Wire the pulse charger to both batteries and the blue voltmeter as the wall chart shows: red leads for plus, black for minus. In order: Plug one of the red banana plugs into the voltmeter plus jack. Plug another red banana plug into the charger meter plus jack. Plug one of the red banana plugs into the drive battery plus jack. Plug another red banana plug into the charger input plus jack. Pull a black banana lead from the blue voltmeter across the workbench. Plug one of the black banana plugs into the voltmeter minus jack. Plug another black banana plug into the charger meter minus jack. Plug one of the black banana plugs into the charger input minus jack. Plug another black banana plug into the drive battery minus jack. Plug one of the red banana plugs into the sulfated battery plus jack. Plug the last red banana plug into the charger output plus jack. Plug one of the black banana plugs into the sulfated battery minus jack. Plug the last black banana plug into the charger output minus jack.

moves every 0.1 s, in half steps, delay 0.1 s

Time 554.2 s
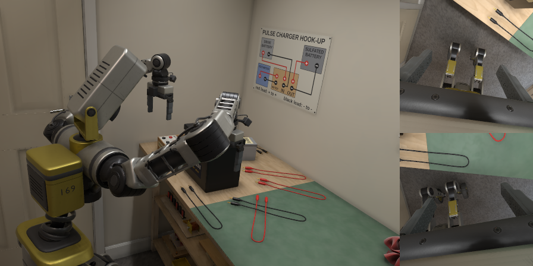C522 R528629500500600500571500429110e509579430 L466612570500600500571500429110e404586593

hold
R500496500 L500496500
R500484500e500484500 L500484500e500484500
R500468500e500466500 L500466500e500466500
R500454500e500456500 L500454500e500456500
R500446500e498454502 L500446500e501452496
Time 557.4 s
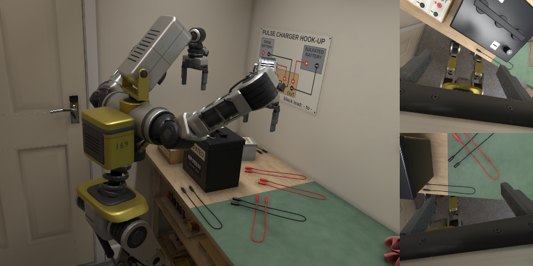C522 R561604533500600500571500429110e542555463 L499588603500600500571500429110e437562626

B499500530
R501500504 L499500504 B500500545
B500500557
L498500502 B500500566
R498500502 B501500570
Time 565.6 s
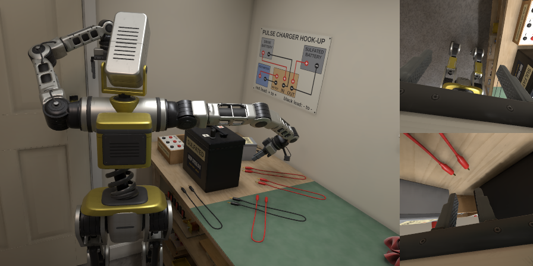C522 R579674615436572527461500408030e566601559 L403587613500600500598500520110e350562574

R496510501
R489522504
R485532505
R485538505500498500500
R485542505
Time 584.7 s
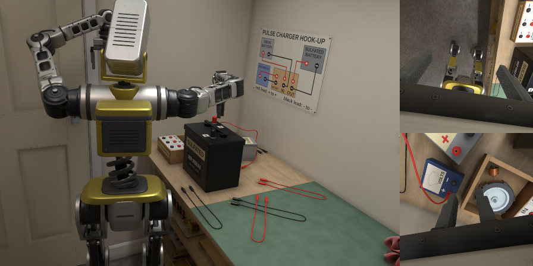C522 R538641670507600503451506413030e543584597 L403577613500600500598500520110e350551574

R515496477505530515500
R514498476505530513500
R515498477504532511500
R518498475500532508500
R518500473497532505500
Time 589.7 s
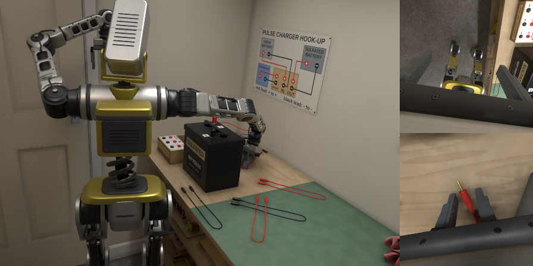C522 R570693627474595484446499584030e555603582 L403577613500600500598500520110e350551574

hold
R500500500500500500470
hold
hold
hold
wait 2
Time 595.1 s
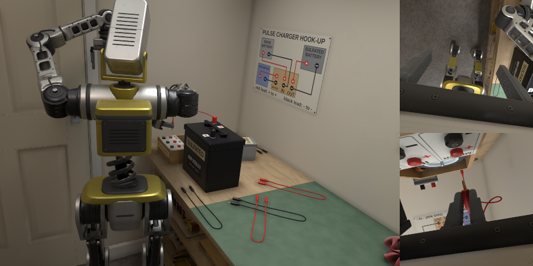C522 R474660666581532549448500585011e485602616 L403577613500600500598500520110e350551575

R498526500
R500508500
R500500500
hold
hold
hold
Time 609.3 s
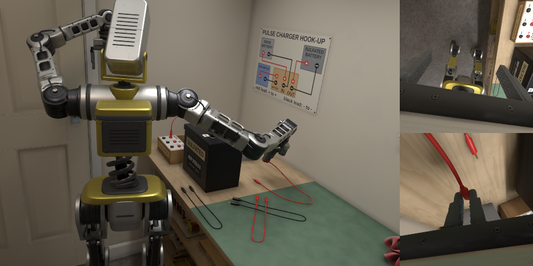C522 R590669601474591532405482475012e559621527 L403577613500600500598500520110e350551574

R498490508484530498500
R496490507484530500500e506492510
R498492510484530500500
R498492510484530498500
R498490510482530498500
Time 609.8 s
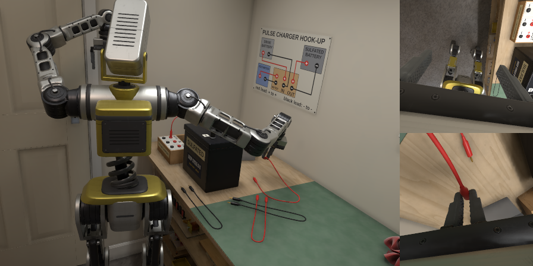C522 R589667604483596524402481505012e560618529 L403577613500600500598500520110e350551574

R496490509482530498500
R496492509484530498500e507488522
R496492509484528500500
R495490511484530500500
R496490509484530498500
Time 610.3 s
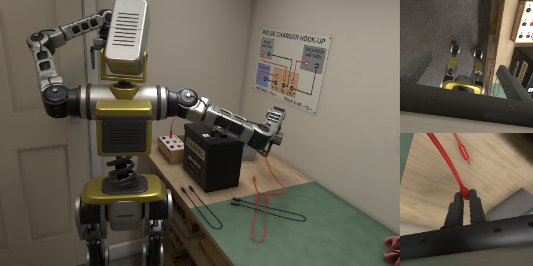C522 R588664606489599512407486535012e563613535 L403577613500600500598500520110e350551575

R496490509484530498500
R494488509484530498500e507486530
R493486511484530498500
R493486511484530498500
R494486509484528500500e507462530
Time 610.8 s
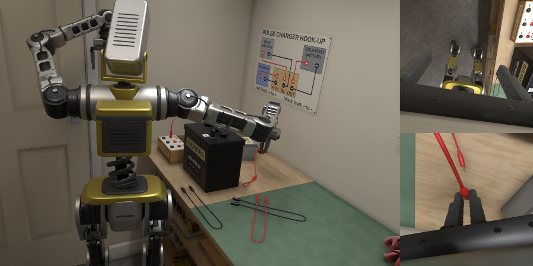C522 R587661609493600500421494561012e565608542 L403577613500600500598500520110e350551574

R497492505490516500500
hold
R500500500
hold
hold
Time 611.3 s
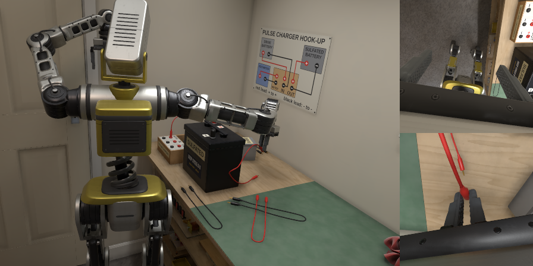C522 R586660610493599493429500571011e566603546 L403577613500600500598500520110e350551574

R493490505496514507500
R488480509493526513500e503472521
R487476513493530515500
R487476513492528517500e500470527
R484474515492528517500
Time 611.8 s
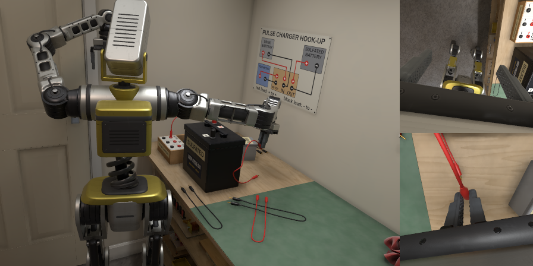C522 R584656612484598491441498581011e566599550 L403577613500600500598500520110e350551574

R484474515493530515500
R482476514493530515500
R483476519492530517500
R483480519492528517500
R483482521492528517500
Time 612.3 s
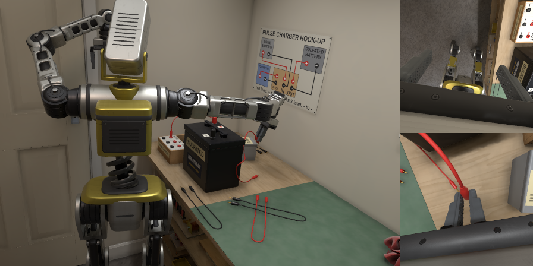C522 R580650616467594491466497594011e566594557 L403577613500600500598500520110e350551574

R481486520493530515500
R482488525495530515500
R481494529499530514500
R480498532501530513500
R479498536503532513500
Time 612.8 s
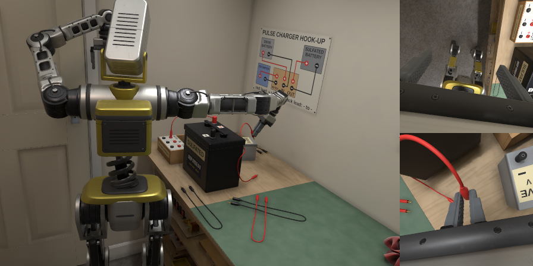C522 R575646623452588498493499600011e565590562 L403577613500600500598500520110e350551574

R478498542505532513500
R477498548506532512500
R474500552506532512500
R473500555506532512500
R473500555506532512500
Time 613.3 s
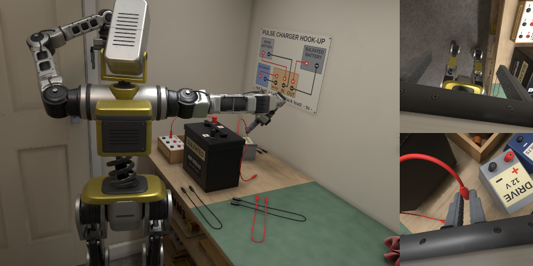C522 R569646634444582516523496597011e564590563 L403577613500600500598500520110e350551574

R473500555506532512500
R473498555506532512500
R475498554506532512500
R475500554508532512500
R476502550506532512500
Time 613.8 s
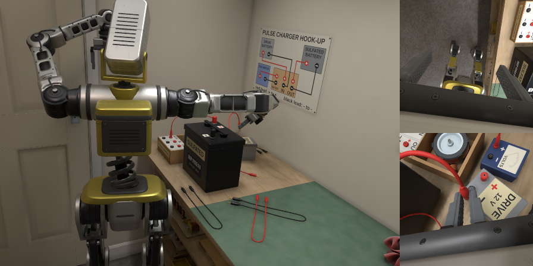C522 R561646649444574537551496586011e564590564 L403577613500600500598500520110e350551574

R479502549506532512500
R482502543506532512500
R485506538506530512500
R491516531504526509500
R492528525503520507500
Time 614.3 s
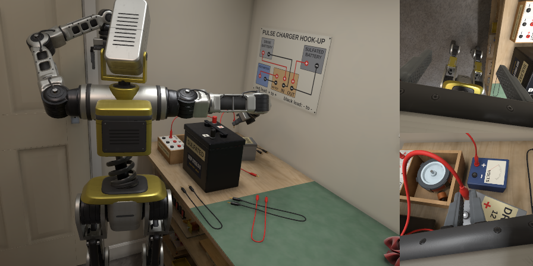C522 R556647662450566556574499567011e564590564 L403577613500600500598500520110e350551574

R495540515503512503500
R496546507e495506515
R500530502
hold
R500500498
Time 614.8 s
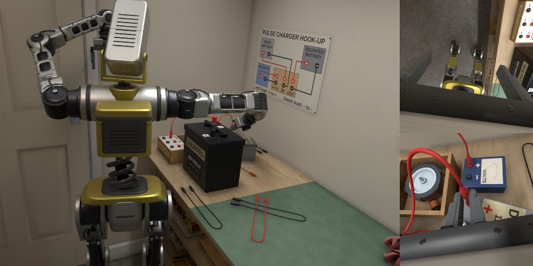C522 R555656666454563562580500559011e563591568 L403577613500600500598500520110e350551574

hold
hold
R500500500
hold
hold
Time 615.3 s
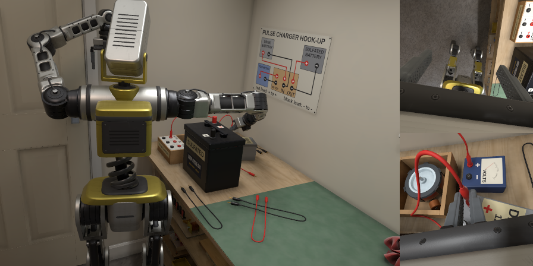C522 R555656666454563562580500559011e563591568 L403577613500600500598500520110e350551574

hold
hold
R500502500
R502506500
R502508500
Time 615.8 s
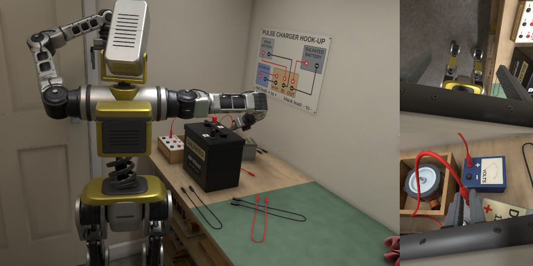C522 R555656666454563562580500560011e563591568 L403577613500600500598500520110e350551574

R500510500
R500510500
R500508500
hold
hold
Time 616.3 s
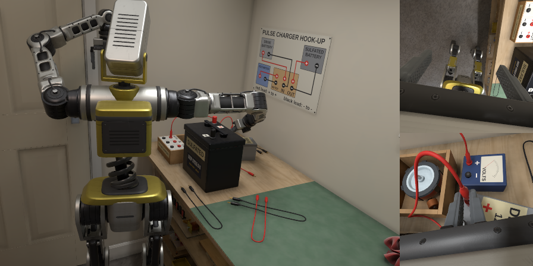C522 R555658666454563562580500559011e562591569 L403577613500600500598500520110e350551574

hold
hold
R500508500
R500514500e497508505
R500518500
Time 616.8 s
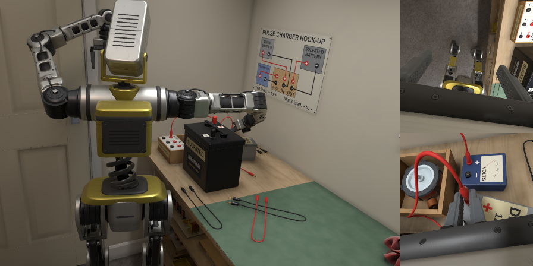C522 R555659666454563562580500559011e562591569 L403577613500600500598500520110e350551574

R500520500
R500522500
R500526500
R500524500
hold
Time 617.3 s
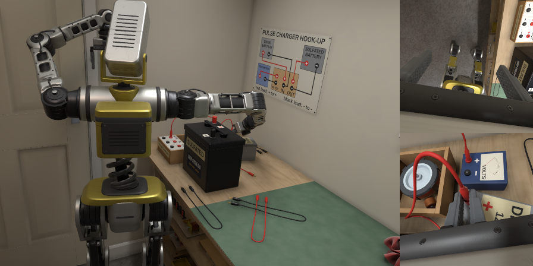C522 R555662666454562563581500559011e562593571 L403577613500600500598500520110e350552574

hold
hold
R500512500
R498506500
R498500500
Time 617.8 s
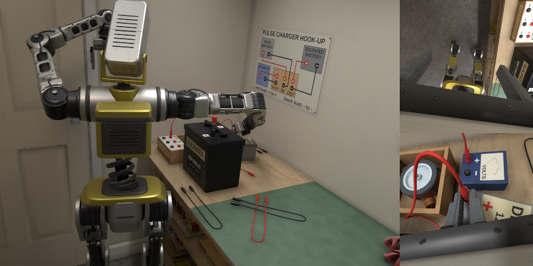C522 R555662666454562563580500559011e562593571 L403577613500600500598500520110e350552574

R498494500
R498492500
hold
hold
R500492500502500502519
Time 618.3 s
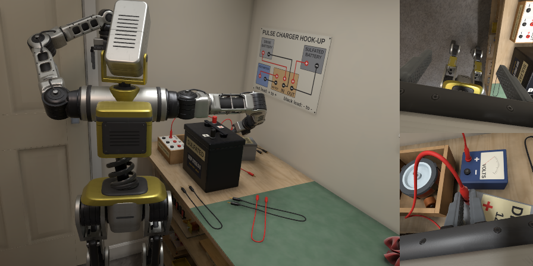C522 R555662666455564562580500559011e562593570 L403577613500600500598500520110e350552574

hold
hold
hold
R500504498
hold
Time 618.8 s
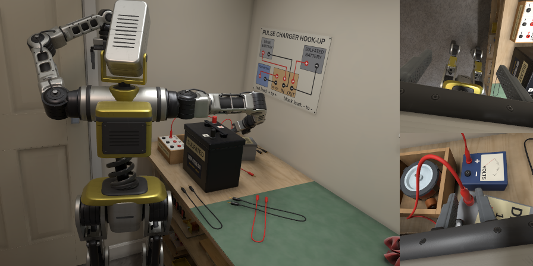C522 R555661666454563562580500559030e562592570 L403577613500600500598500520110e350552574

hold
hold
R512486484498500498500
R526470469497498497500
R528464457497490495500
R523466452495482493500
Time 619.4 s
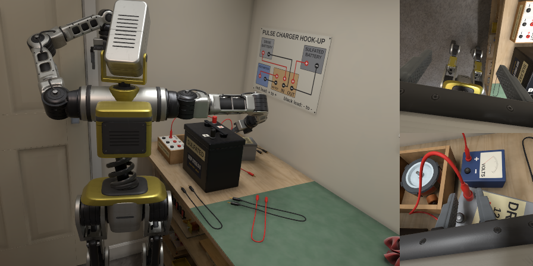C522 R557658662454564561580500560030e564592565 L403577613500600500598500520110e350552574

R519472451492476490500
R519476451491470488500
R517480451491468488500
R517484451491468488500
R516486455491468488500
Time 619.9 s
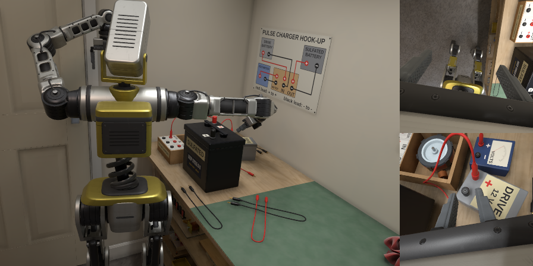C522 R563650649449573546564497576030e566593559 L403577613500600500598500520110e350552574

R514486458491468488500
R510490463491468486500
R508494465491470486500
R507496471491470488500
R505498477492468488500
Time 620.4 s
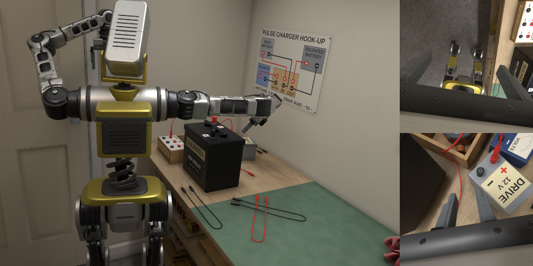C522 R567647638448582524539498592030e565592560 L403577613500600500598500520110e350552574

R504500484496468491500
R501500488499468494500
R500502490501466494500
R500504492503466495500
R499504494503466495500
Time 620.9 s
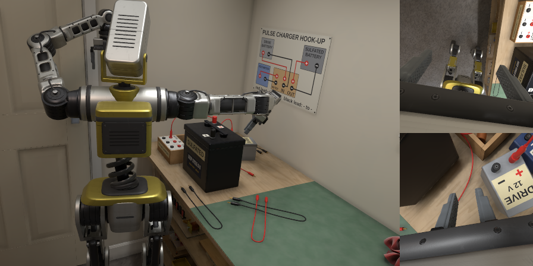C522 R568647633451587505507498600030e564591566 L403577613500600500598500520110e350552574

R500504492503466497500
R502506492503466497500
R502506492503466495500
R499508494503466495500
R499508496503466495500
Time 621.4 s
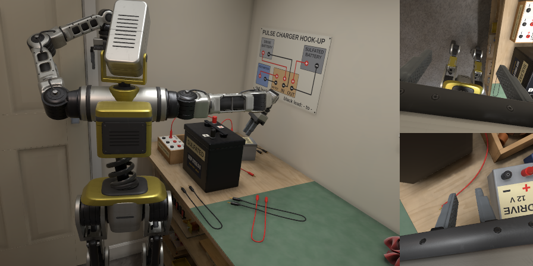C522 R568648631455589494478495597030e562590570 L403577613500600500598500520110e350552574

R501508496503466495500
R501508496503466497500
R501508494503466497500
R501510494503466495500
R501510496503466495500
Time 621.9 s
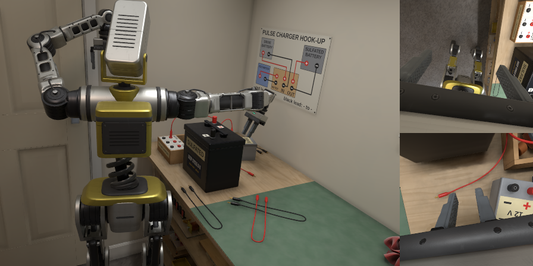C522 R568651630463591482445494583030e560590574 L403577613500600500598500520110e350552574

R503510497503466495500
R503512497503466497500
R503512497503466497500
R503512497503466495500
R503512497503466495500
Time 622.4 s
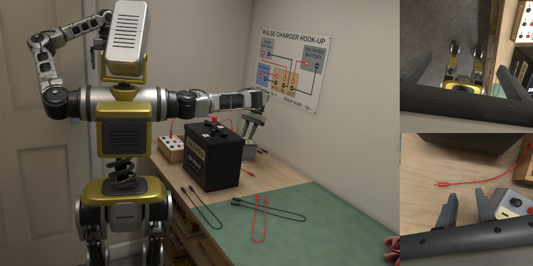C522 R569654629473593475423495564030e560590575 L403577613500600500598500520110e350552574

R503512495503466495500
R503514497503466497500
R503514497503466497500
R503514497505466497500
R503514495505466495500
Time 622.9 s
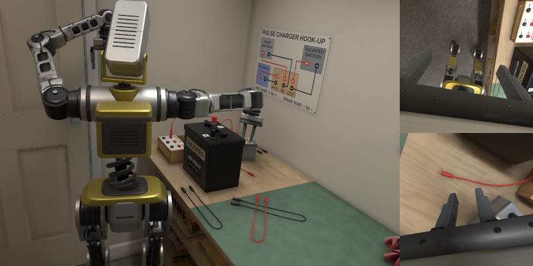C522 R569657628485595471407497536030e560590575 L403577613500600500598500520110e350552574

R503514495503468495500
R503514495503466495500
R503514495503466497500
R506516491500466498500
R507518487500466498500
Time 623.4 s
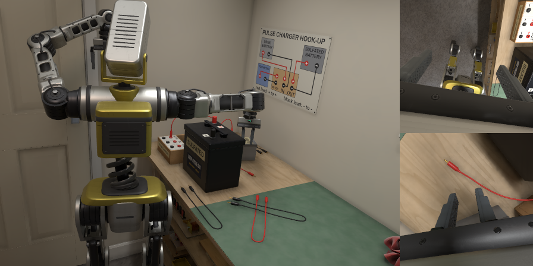C522 R570661626499596472400500505030e561591572 L403577613500600500598500520110e350552574

R508520481498466500500
R511524478498466500500
R515528471498466500500
R516530465498466500500
R517530463498466500500
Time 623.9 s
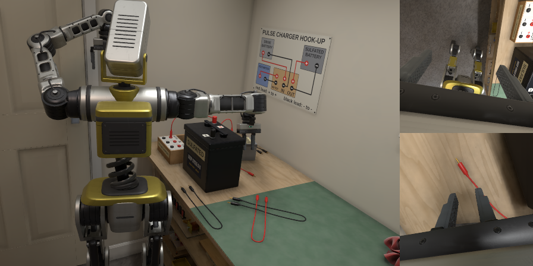C522 R573667621509596472404501473030e563592568 L403577613500600500598500520110e350552574

R519532461498466500500
R519532459498466500500
R519530461498468500500
R515526469498474500500
R509518479500482500500
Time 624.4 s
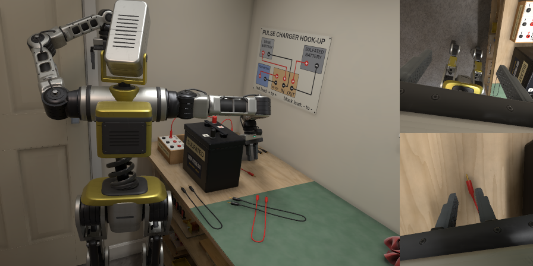C522 R578675610518595474417500444030e565593559 L403577613500600500598500520110e350552574

R504508491500490500500
hold
R500500500
hold
R500502500
R500512502500502500500
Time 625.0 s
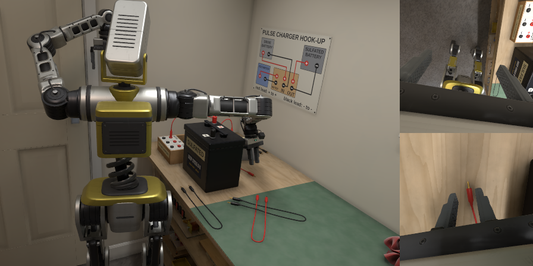C522 R579678608520595476423500437030e566593557 L403577613500600500598500520110e350552574

R497524503500504502500
R495536503500506502500
R495544503502506500500
R497548503502506500500
R498548502
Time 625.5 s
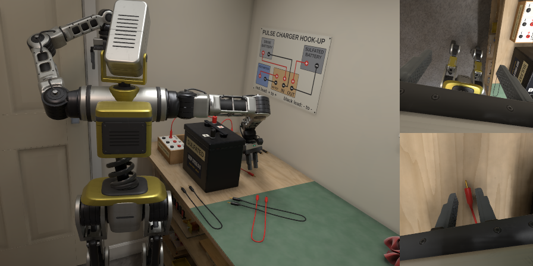C522 R578686608518595475420500440030e565594562 L403577613500600500598500520110e350552574

R498538502
R500526502
R500512502
hold
hold
